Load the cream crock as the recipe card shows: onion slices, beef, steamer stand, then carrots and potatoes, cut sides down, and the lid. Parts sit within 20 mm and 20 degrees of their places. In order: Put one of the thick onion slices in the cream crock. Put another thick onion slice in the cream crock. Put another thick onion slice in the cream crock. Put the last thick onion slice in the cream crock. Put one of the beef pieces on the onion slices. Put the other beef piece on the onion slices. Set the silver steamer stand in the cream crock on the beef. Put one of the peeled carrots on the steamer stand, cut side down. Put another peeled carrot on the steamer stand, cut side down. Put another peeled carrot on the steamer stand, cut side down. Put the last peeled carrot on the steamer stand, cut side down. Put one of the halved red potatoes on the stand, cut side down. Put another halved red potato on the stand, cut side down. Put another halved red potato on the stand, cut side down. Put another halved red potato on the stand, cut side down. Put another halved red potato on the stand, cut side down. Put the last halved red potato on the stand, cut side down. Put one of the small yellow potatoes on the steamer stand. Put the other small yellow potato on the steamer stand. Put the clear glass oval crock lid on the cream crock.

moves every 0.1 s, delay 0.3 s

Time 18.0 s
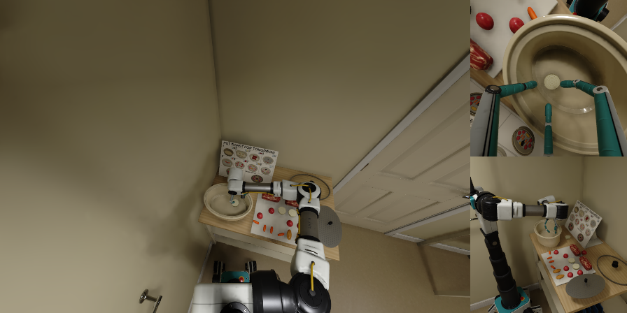C553 R505764370501600503400501501058t500465699i531518699m469517699e583674331

R564495486499490500500
R566506487499490500500e553495464
R566513487499491500500
R565519487499491500500
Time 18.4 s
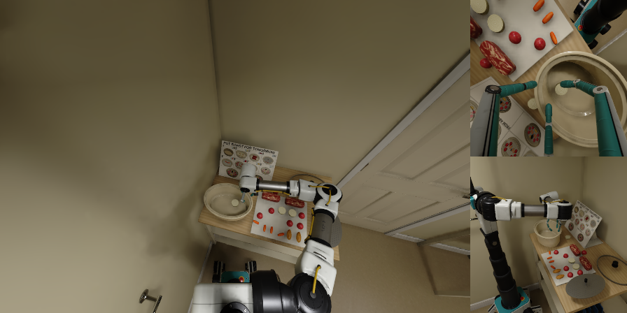C552 R523755366500600503401500490058t500465699i531518699m469518699e600668323

R564522488499491500500
R563527488499490500500
R561529488500490500500
R559533488500490500500e529503463
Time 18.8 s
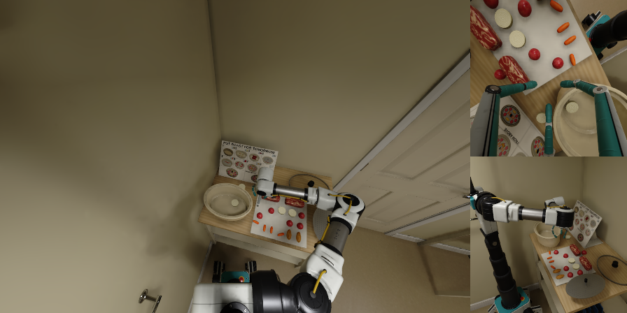C552 R542760363499600502402500481058t500465699i531518699m469518699e611668314

R559536488500491500500
R556537489500492500500
R551537491500494500500
R540533492500496500500
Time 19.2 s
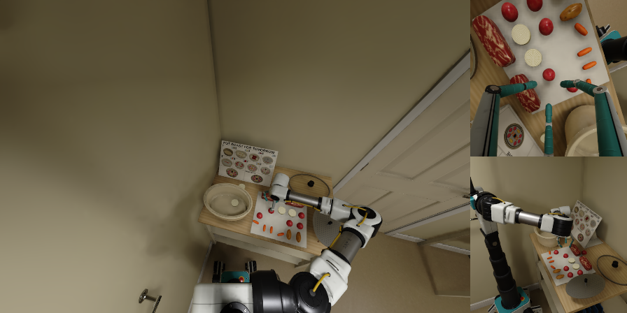C552 R565772359499600501405499468058t500465699i531518699m469518699e624670299

R527528494
R515519496
R505510498
R501503499
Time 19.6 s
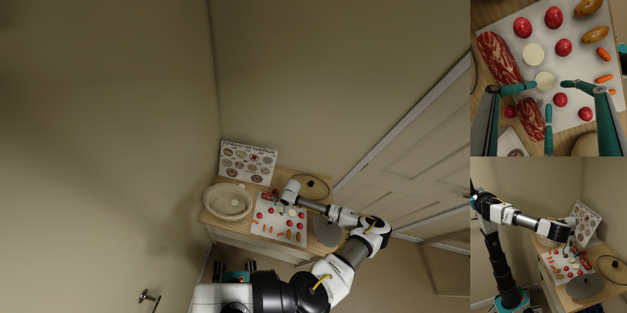C552 R580784357498600500407498463058t500465699i531518699m469518699e628672291

hold
hold
hold
R499504499t500494500i505503500m495503500
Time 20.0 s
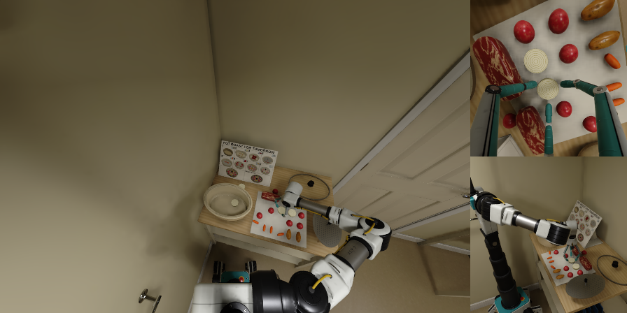C552 R582787357498600500407499463058t500465699i531518699m469518699e628673291

R500509500t500493500i506503500m494503500
R500512500
R500512500
hold
hold
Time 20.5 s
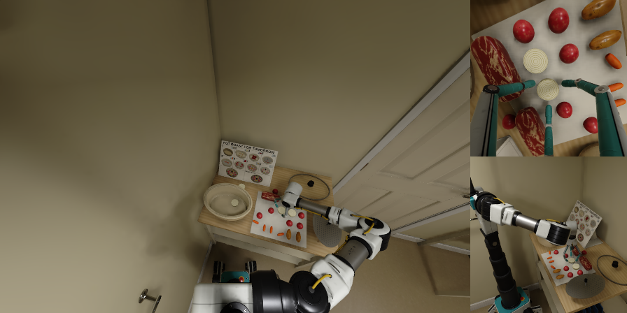C552 R582789357498600501407499463069t500459699i535520699m465521699e627674291

R499500498
hold
hold
hold
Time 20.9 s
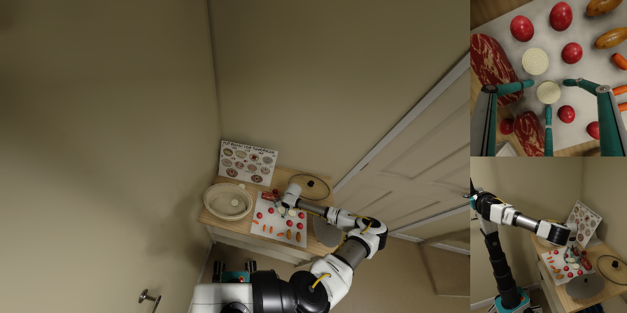C552 R582791357498600501407499463071t500458699i536521699m464521699e627675292

Rt500505500i495497500m505497500
Rt500511500i491495500m509494500
Rt500512500i490494500m510494500
Rt500501500i499500500m501500500
Rt500505499i492496498m508496498
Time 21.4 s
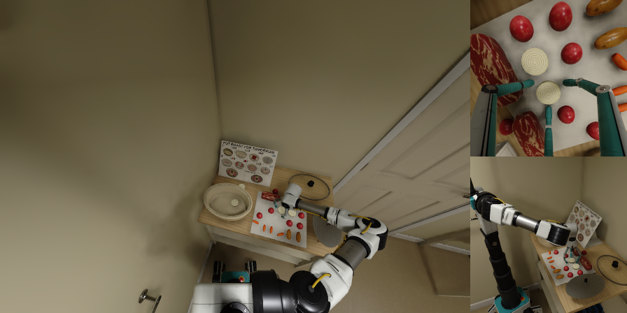C552 R582792357498600501407499463064t500461699i533519699m467519699e627675292

Rt500513497i483490495m517490495
Rt500520495i475485492m525485492
hold
Rm524487493
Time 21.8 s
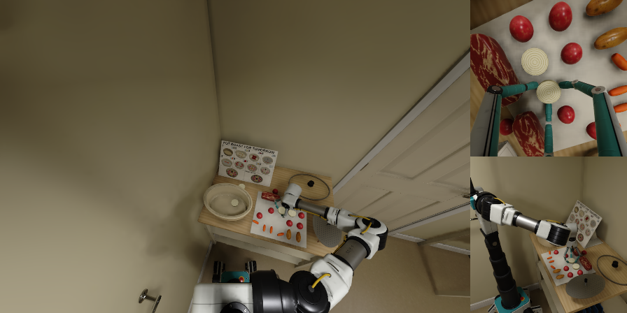C552 R582792357498600501407499463049t500469699i527516699m473516699e627675292

hold
hold
R499490499
R498479499
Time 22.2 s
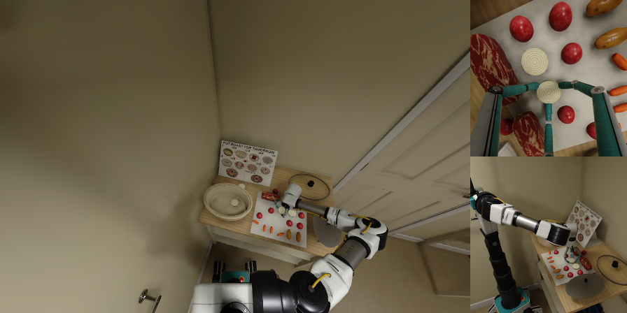C552 R582792357498600501407499463047t500470698i526515699m474515699e627675292

R496462500e507483494
R492449501500499499500e507479495
R481441503e503479501
R469440505500498500500e498482508
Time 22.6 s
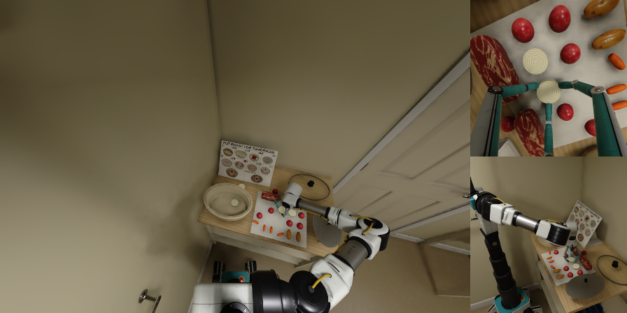C552 R582788357498600501407499463047t500470698i526515699m474515699e627674291

R455447508500498500500e490485520
R444454511500497500500
R436464512
R431471513499498500500
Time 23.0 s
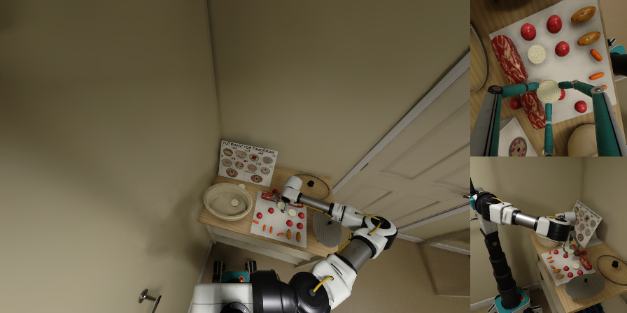C552 R575770358498600501408499462047t500470698i526515699m474515699e628668291

R429478512499498500500
R427483512500497500500
R426489512500497500500e456500543
R424494512500497500500e450501543
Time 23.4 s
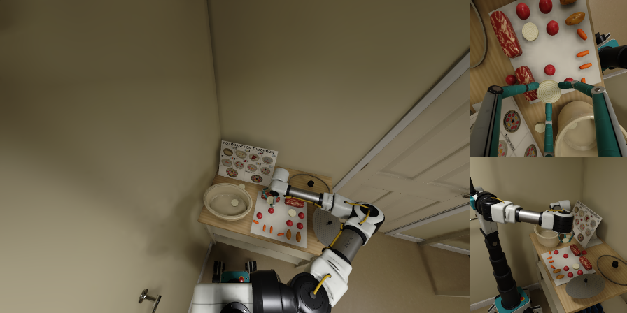C552 R555758363499600501409499459047t500470698i526515699m474515699e621665303

R425498513i475487493e447504540
R426503512500498500500e445508536
R427508512501498501500e443511532
R428513511501497501500e442512528
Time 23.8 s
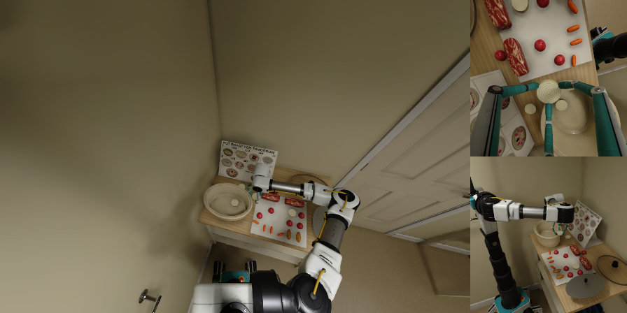C552 R531755367499600500410499456047t500470698i526515699m474515699e606665318

R430519511501497501500e441514524
R433525510
R438533510501498500500
R444540509501498500500
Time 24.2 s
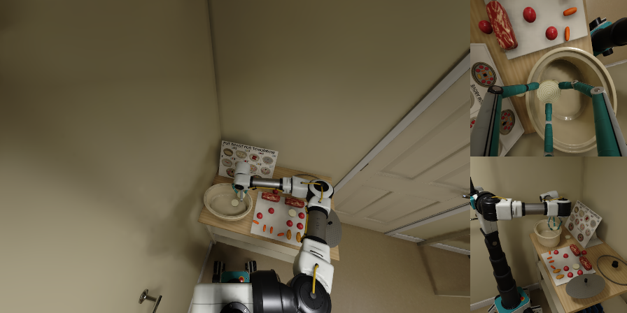C552 R505759373499600500411499453047t500471698i526516699m474515699e582669332

R456550507501498500500
R469555505
R484554503501499501500
R494548501e484524495
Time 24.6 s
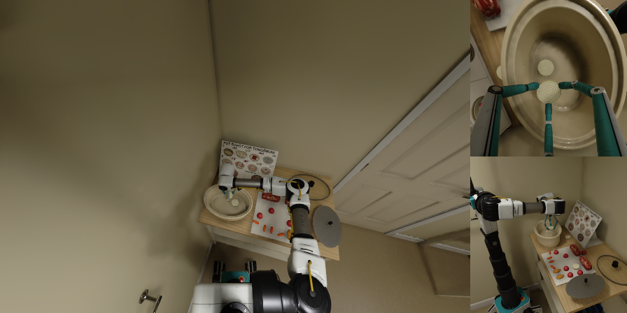C553 R488770376499600500412499452047t500471698i526516699m474515699e567675336

R499536500e491519495
R499525499t500517496i476486492m525487492e493512497
R499514499e497509497
hold
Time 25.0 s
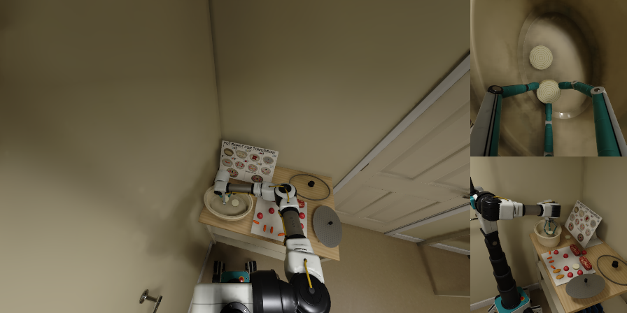C553 R483787377499600500413499451047t500471698i526516699m474515699e557685335

hold
hold
R499499499t500513497i482489495m519490495
Rt500504499i494496499m506497499
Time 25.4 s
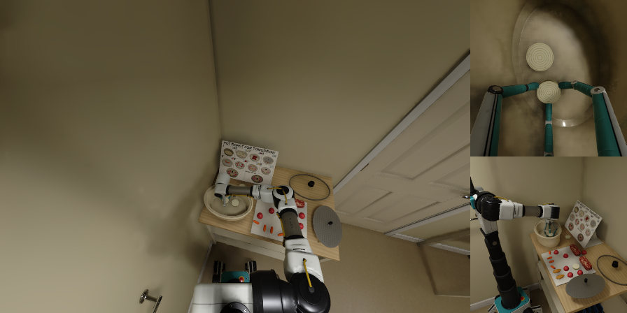C553 R483793377498600501413499451047t500471698i526515699m474515699e555689334

Rt500499500i500501500m499500500
R499497499t500499500i501501500m499500500
R499490499t500499500i501501500m499501500
R499480499t500498500i502501500m499501500
R502465499t500498500m498501500
R507453498i502501500
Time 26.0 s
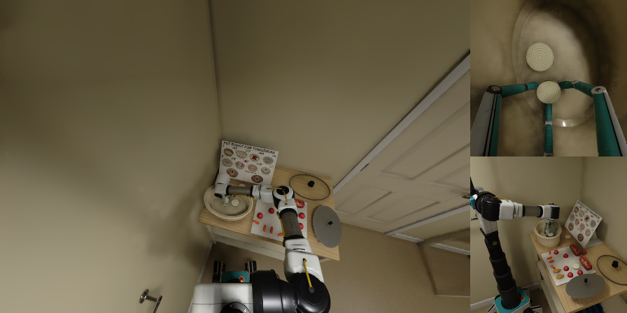C553 R483792377498600501413499451051t500469699i528517699m472516699e555689334

R517445496500501499500t500498501m498501500e527469505
R527442494e535466503
R539446491500502499500i501500500
R548453488t500499500
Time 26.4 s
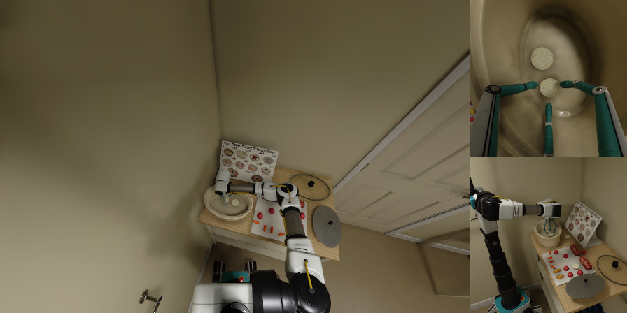C553 R485779377498600501413499451056t500466699i530518699m470518699e561682335

R555462486499502500500
R559469486499502500500
R562477486499502500500e558482478
R564483485499502499500e557485474
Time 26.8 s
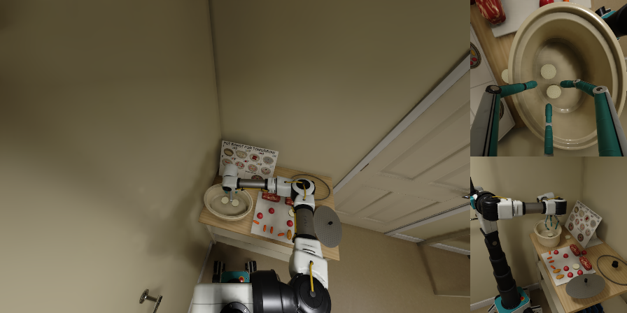C553 R497764374498600502412500452058t500464699i531518699m469518699e573674335

R565489485499502499500
R566493485499502499500
R566497485
R566499485500502500500
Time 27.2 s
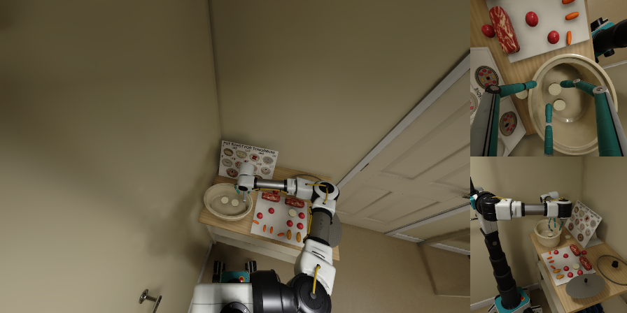C552 R518756370498600502411499454058t500464699i531518699m469518699e592668328

R566503484500502500500e547494458
R566506485500502499500
R566509485500502499500
R565511485500502499500
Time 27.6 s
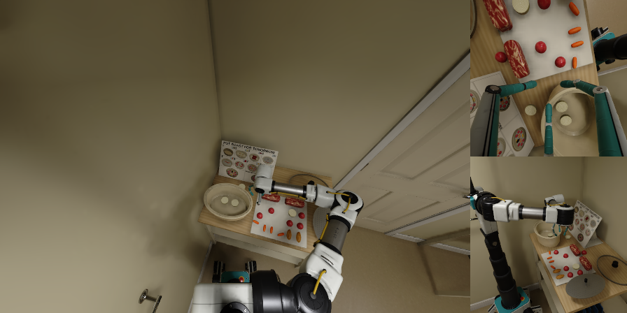C552 R542756364498600501410499457058t500464699i531518699m469518699e613665312

R565514485499502500500
R564517485499502500500
R563522486500502500500
R560526487500502499500
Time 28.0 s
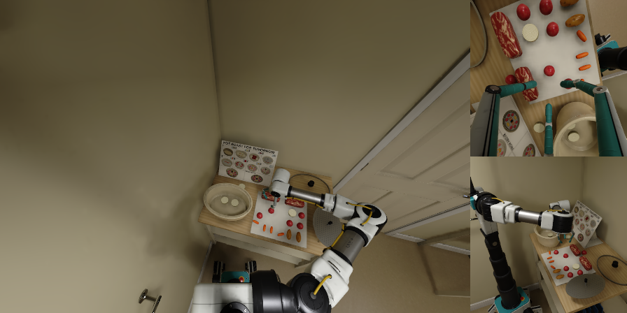C552 R564759360498600501409499459058t500464699i531518699m469518699e625665298

R557531487500502499500e516503467
R553535488500502499500e512503473
R544540489e508506480
R535542491e504509488
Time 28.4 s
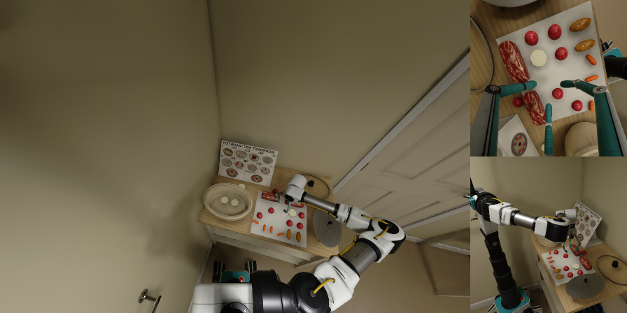C552 R582767356498600501408499460058t500464699i531518699m469518699e631665287

R521536494501501500500e501507496
R512528497e499507500
R504515499
hold
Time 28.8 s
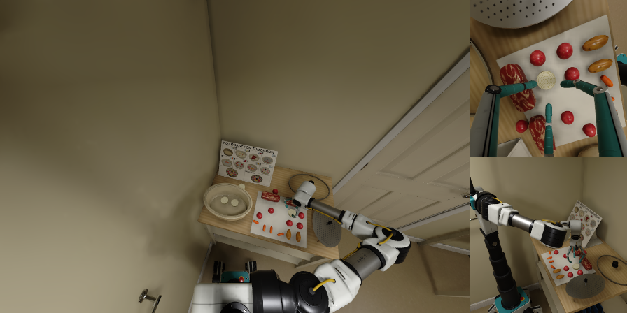C552 R597782353498600500408499462058t500464699i531518699m469518699e633668280

R499501499
hold
hold
R499505499t500494500i505503500m494503500
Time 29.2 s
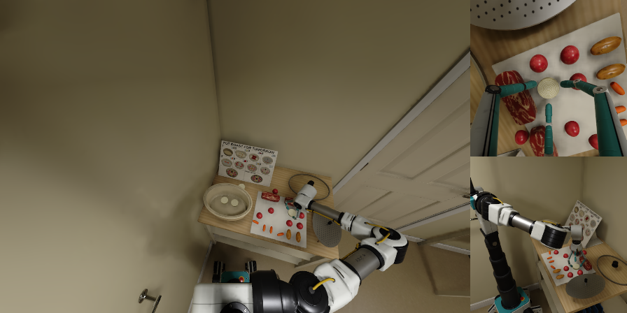C552 R599786353498600501407499462058t500464699i531518699m469518699e633669281

R499511499i506503500
R499515499t500495500
R499514500i502501500
R499509499
R499504499
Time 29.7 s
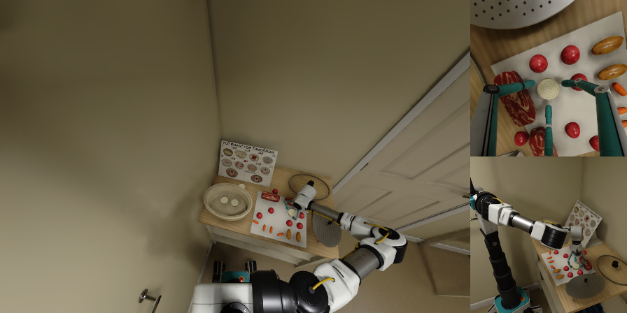C552 R599788353498600501407499462068t500459699i535520699m465520699e633670281

hold
hold
Rt500503500i498499500m502499500
Rt500508500i493496500m507496500
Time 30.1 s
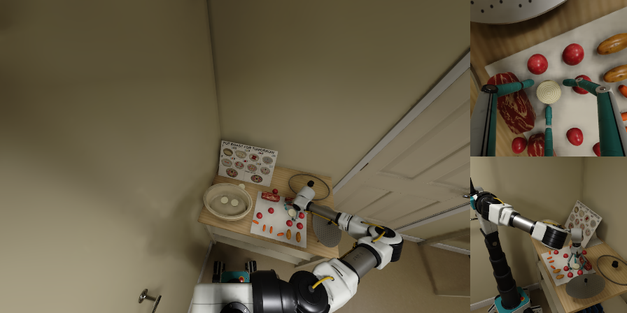C552 R599792353498600501407499462071t500458699i536521699m464521699e632672282

Rt500512500i490495500m510494500
Rt500512500i490495500m510494500
Rt500503499i496498499m504498499
Rt500510498i487492497m513493497
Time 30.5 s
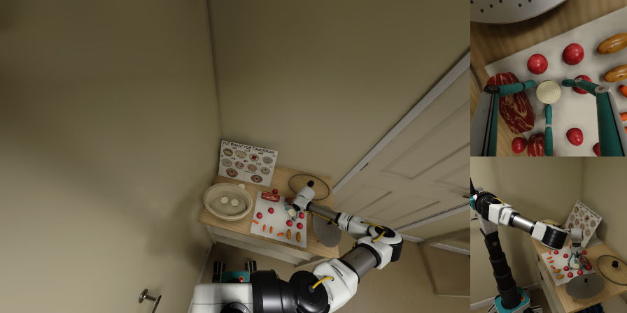C552 R599792353498600501407499462056t500466699i531517699m470517699e632672283

Rt500517495i478487493m522487493
Rt500519495i476486493m524486493
hold
Ri476486493
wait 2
R499490499
R497480499
R490463500500499499500
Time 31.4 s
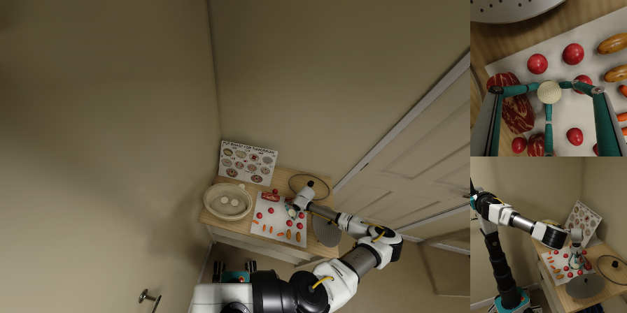C552 R599792353498600501407499462047t500471699i527516699m474515699e632672282

R481451499
R466447501499496500500
R454449503499494500500
R443457503499493500500e491492522
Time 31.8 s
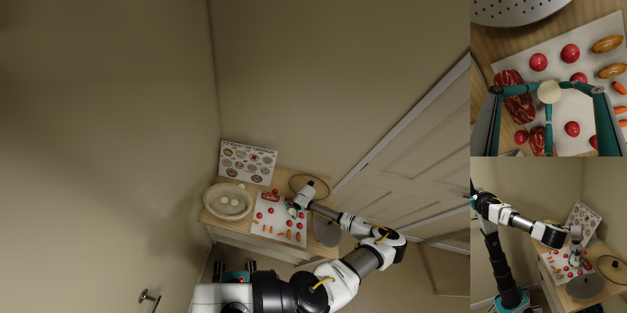C552 R596783353499600501408499462047t500471699i527516699m474515699e633669281

R437464503499492500500e487492529
R433470502500492500500
R431474501500492501500
R428479502500492501500
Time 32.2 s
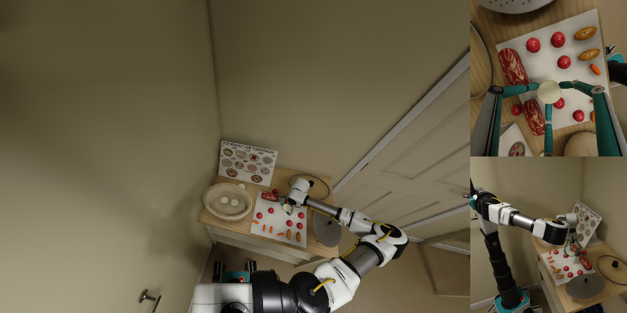C552 R582769354499600501410499456047t500471699i527516699m474515699e632667284

R427482503499492501500
R425486503499491501500e464502546
R425488502499492501500e460501546
R425492501500492500500e458502544
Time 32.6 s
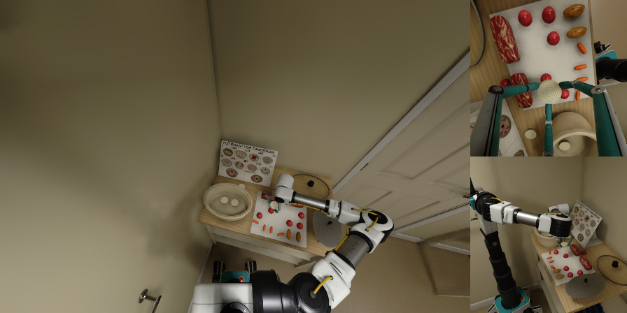C552 R557761356498600501415499447047t500471698i527516699m474515699e623666300

R425496502500492501500e454506542
R426500502500492501500e450508540
R426502503500492501500e448508537
R427506503500492501500e445510534
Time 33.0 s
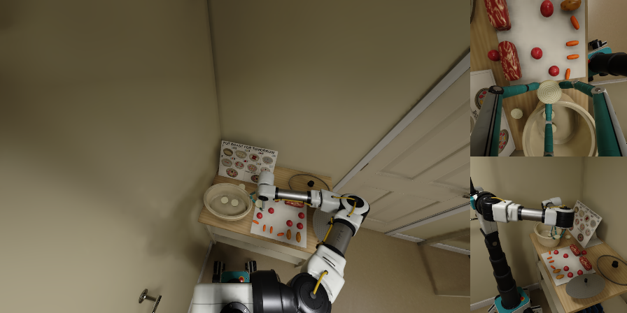C552 R533758357498600500420498439047t500471698i527516699m474515699e609667316

R427510504500491501500e442511531
R428515504500491501500
R429520503501492501500
R432528502501492501500
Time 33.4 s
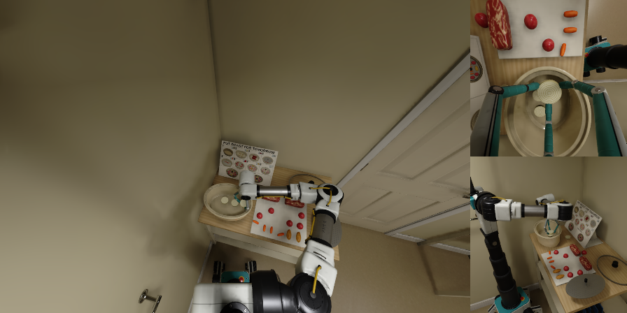C552 R509760359497600499427497432047t500471698i527516699m474515699e591670328

R438536501501493501500
R450546501501494501500t500516496
R464553501501496501500m524487492
R479554500e474530496
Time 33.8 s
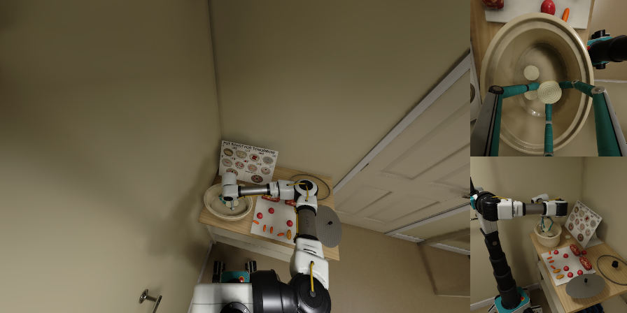C552 R489767361497600498433497426047t500471698i527516699m474515699e576674334

R490548499e483524495
R497536498e490518496
R499525498
R500514498
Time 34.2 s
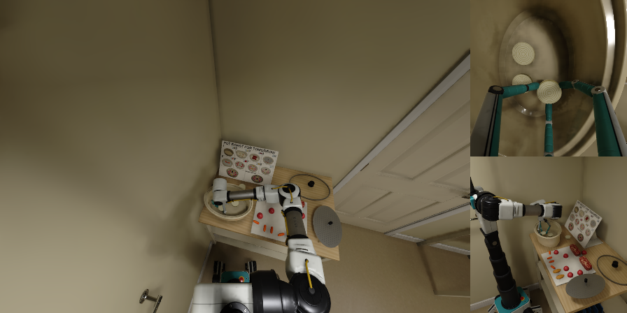C553 R478786361497600498436496423047t500471699i527516699m474515699e560686334

hold
R499501499
hold
hold
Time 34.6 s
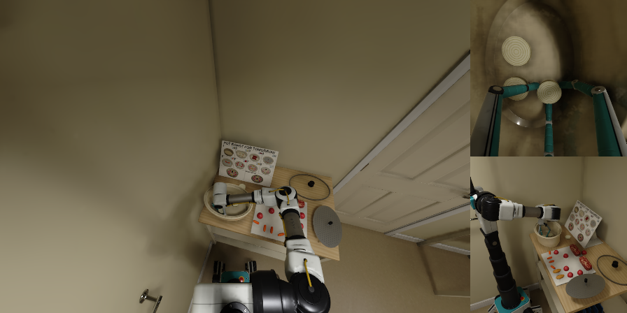C552 R478793361496600499436496423047t500471699i527516699m474515699e559689333

R499499499500500499500t500512497i481490495m518490495
R499500499t500504499i494496499m506497499
R498499499t500499500i501500500m499500500
R498497499t500499500i501500500m499501500
R498490499t500498500i501501500m499501500
R499480499t500498500i501501500m499501500
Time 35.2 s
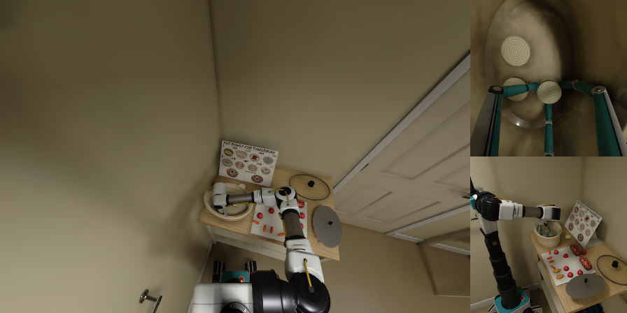C552 R478793361497600499436497423049t500470699i528516699m474516699e558690333

R499463500t500498500i502501500m498501500
R499448501t500498500m498501500
R499435502t500498500m498501500
R499429503t500498500e509460509
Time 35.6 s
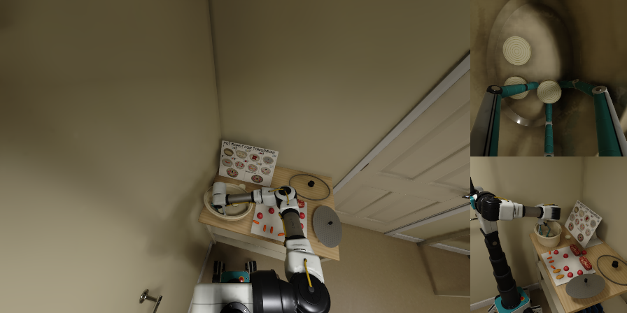C553 R477789361497600499436497423053t500468699i529517699m472517699e559687334

R498429512t500498501m499500500
R498433524
R499442538500499499500
R501451550
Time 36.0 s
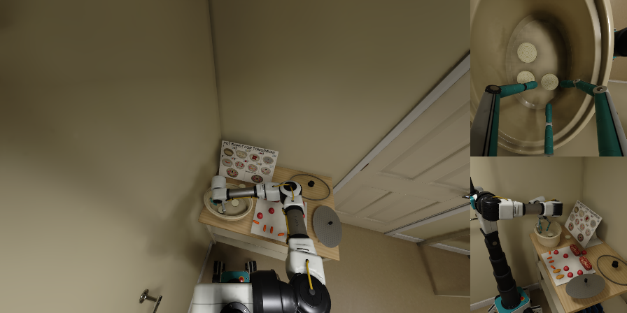C552 R477769362496600499436497423057t500465699i531518699m470518699e562675337

R503463559
R506473565
R512484568500499499500e473491503
R518493567e473494502
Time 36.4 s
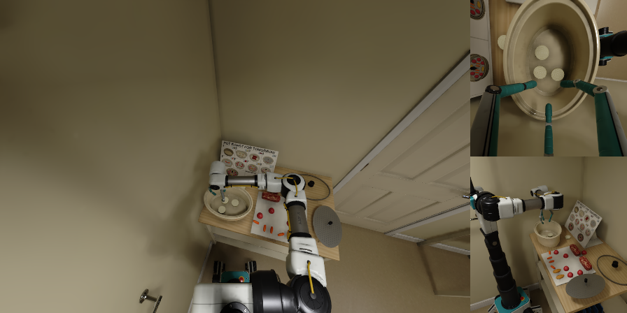C552 R477752373497600499436497423058t500464700i531518699m470518699e560667339

R526505562
R534517555502499500500
R542530541
R548541528
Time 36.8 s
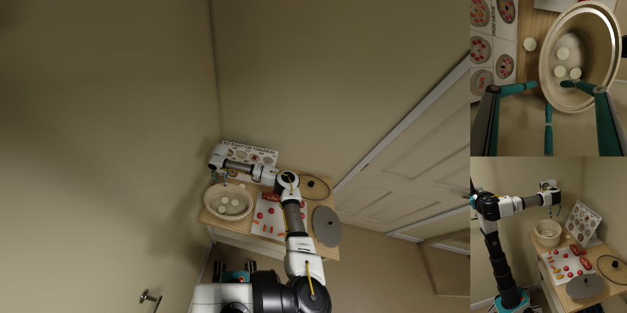C553 R482745398498600498437497422058t500464700i531518699m470518699e550664340

R550549511502500499500
R548553499e530524495
R542556488501499499500
R537558482
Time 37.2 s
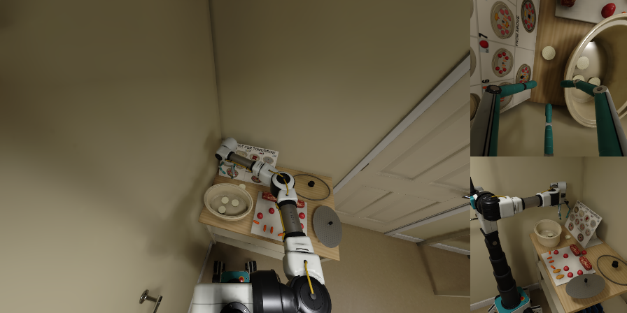C553 R496756411497600499438497422058t500464700i531518699m470518699e553670339

R528557482
R520554486
R510544492
R503533496
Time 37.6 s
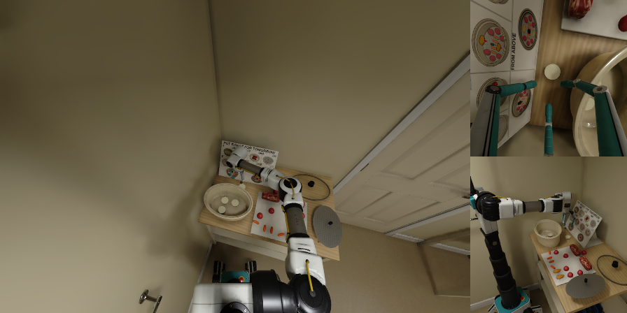C553 R510775408498600499438499421058t500464700i531518699m470518699e563679336

R499519498
hold
hold
hold
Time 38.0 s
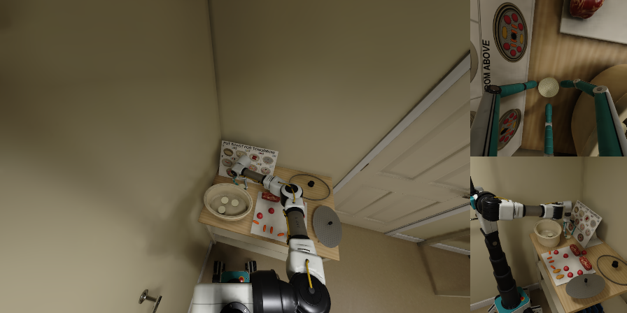C553 R514789406498600499439498421058t500464700i531518699m470518699e562686334

hold
R499503499t500494500i505503500m495503500
R499508499i506504500m494504500
R499510499t500495500
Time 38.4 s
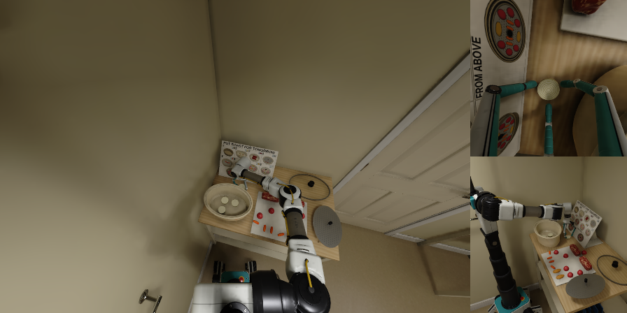C553 R514791406498600500439499421058t500464700i531518699m470518699e562686334

R499509499
R499505499501500500500
hold
hold
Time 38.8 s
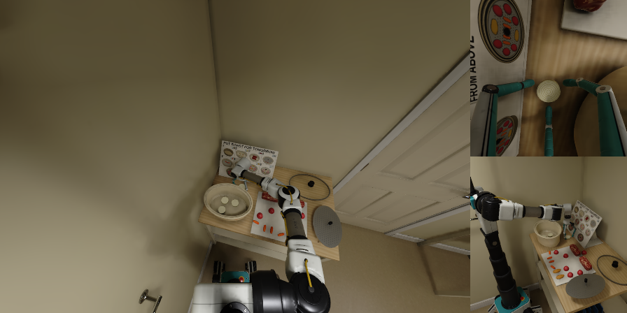C553 R514794406498600500439499421071t500458700i536521699m464521699e560688333

hold
hold
Rt500506500i496497500m504497500
Rt500511500i491494500m509494500
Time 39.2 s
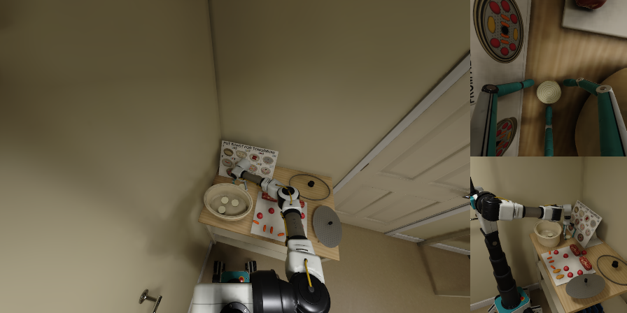C553 R514795406498600500439499421072t500458700i537521699m464521699e560689333

Rt500512500i490494500m510494500
Rt500501499i495498500m504498500
Rt500506499i493497499m506496499
Rt500513497i485491496m515491496
Rt500520495i476486493m524486493
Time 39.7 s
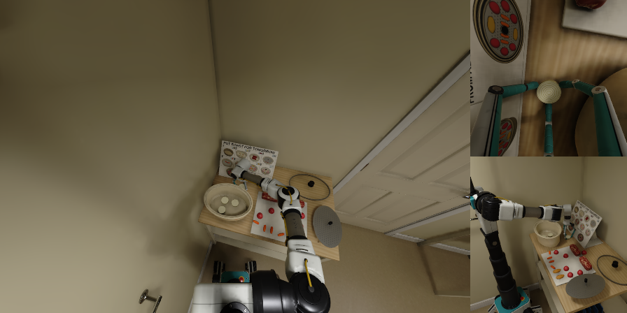C553 R514795406498600500439499421051t500468699i528516699m472516699e560689333

Rt500519495i476486492m525486492
hold
hold
R499490499m524487492
